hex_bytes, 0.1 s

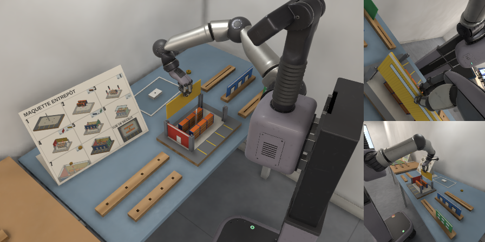R 2 897 1099, -1 100 0, 81 0 -59, 0, tips 13 33 105, 20 46 105, 6 45 105, -9 35 50. Base. Camera 1809, -1 69 72, 100 1 0

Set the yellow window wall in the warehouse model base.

7FC805807800800800FFF800800800800800800800800800800800800800800800
